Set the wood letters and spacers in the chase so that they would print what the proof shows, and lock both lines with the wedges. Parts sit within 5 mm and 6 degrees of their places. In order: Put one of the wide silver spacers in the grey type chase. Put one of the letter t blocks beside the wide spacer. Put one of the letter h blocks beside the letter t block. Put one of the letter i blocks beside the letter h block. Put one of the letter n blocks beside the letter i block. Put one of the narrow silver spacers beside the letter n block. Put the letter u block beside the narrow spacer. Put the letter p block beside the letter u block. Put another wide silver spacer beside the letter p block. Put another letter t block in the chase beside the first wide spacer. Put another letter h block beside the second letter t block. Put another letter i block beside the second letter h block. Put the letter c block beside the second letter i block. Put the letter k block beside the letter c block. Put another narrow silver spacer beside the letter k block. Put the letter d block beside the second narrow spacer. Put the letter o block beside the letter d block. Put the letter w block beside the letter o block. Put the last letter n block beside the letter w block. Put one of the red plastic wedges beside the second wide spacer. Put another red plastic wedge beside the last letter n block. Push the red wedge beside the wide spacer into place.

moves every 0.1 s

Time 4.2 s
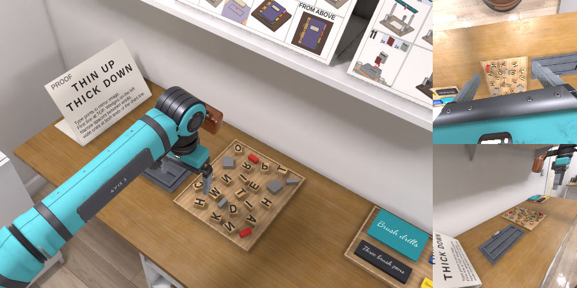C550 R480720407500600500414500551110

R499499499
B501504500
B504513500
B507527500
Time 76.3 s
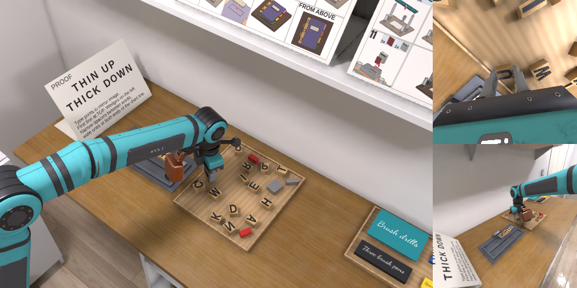C550 R493785461500600500544500410033

R495477501500501500500
R491474505500504500500
R480474512500509500500
R469478518500514500500
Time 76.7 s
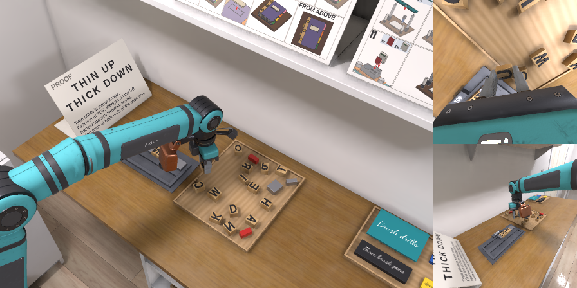C550 R488776464500600500537500407033

R463485521500517500500
R463492520500519500500
R467497519501519500500
R470499517501519500500
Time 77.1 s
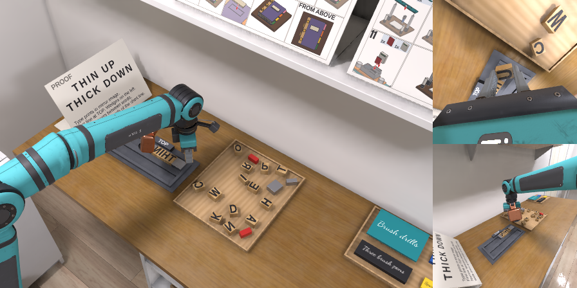C550 R475773471500600500512500401033

R473500516501519500500
R475499515500519501500
R475499514500518501500
R475498514500518500500
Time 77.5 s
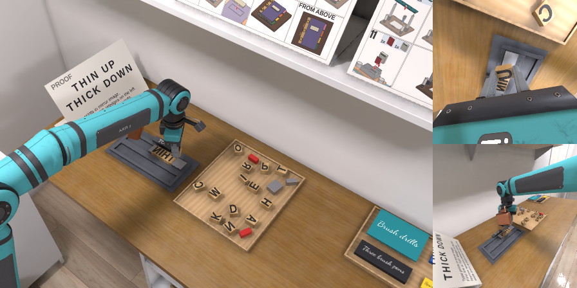C550 R465774477500600499487499401033

R474499514501519500500
R473499515501519500500
R471499517501519500500
R469498519500518500500
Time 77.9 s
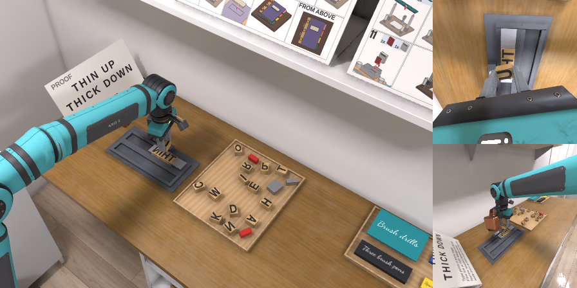C550 R455774483500600500462500407033

R465502521500518500500
R463508522500517500500
R467515519501513500500
R476518513501508501500
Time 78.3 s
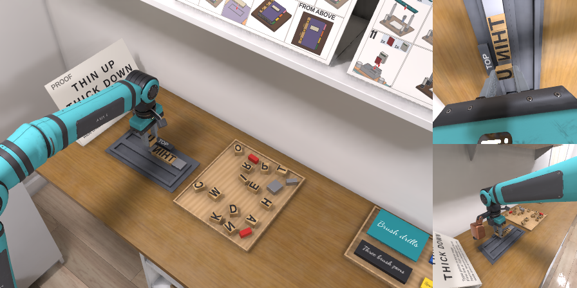C550 R442778491501600500445500417033

R487518507501504501500
R495514502
R499509500
R499505499
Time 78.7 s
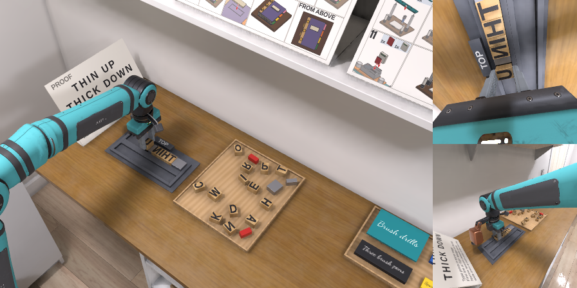C550 R440783492500600500443500418033

hold
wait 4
R500499499
R501499499
hold
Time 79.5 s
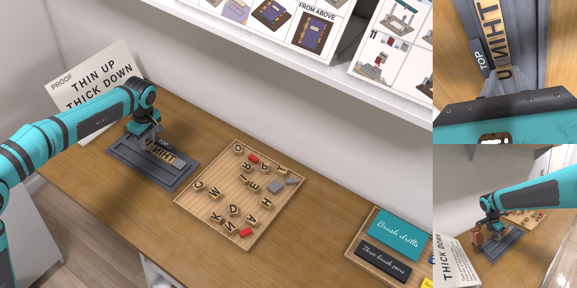C550 R440783492500600500443500418033

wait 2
R499498498
R499499497
hold
R499501498
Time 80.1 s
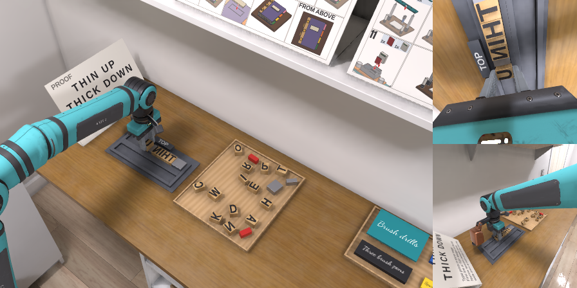C550 R440784492500600500443500418033

R499502499
R500502499
R500503500
R500504499
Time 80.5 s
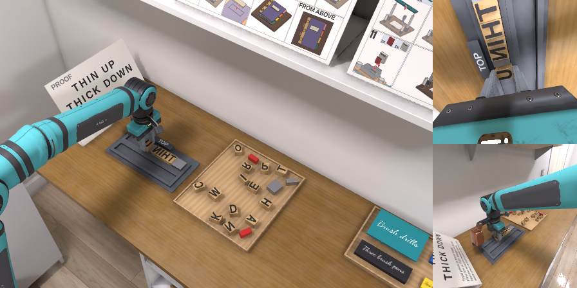C550 R440784491500600500443500418033

R500505499
R501505498
R501505498
R502505497
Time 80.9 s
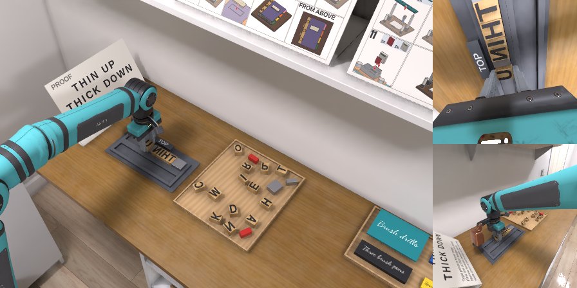C550 R440785491499600500443500418034

hold
R501504498
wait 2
R500501499
R500499499
R499497500
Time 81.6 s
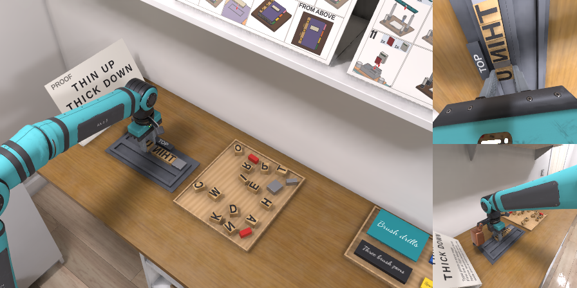C550 R440785491500600500443500418033

R498495500
hold
R499497500
hold
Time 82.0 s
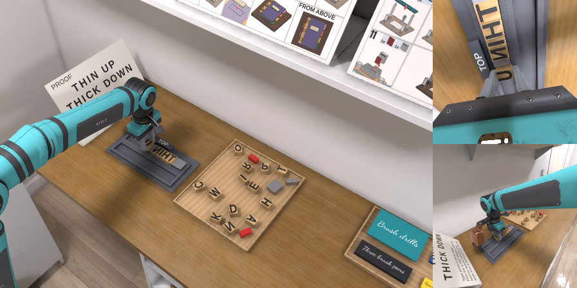C550 R440784491500600500443500418033

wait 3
R500499500
hold
hold
R500498500
hold
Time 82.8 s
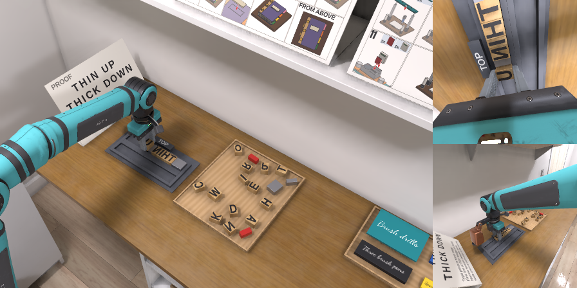C550 R440784492500600500443500418033

hold
R500499499500499500500
R501500498
R501501498
R500502498
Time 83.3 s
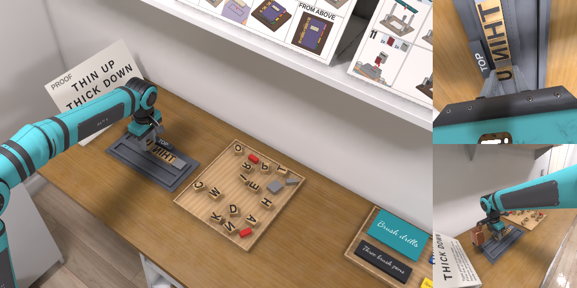C550 R441784492500600500443500418033

R499502499
R499503499
R500502499
R501502498
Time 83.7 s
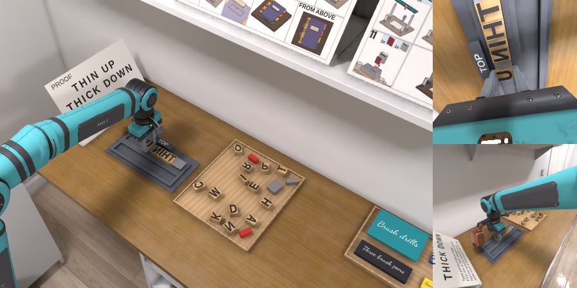C550 R441785492500600500443500418033

R501502498
hold
hold
R500499499500499500514
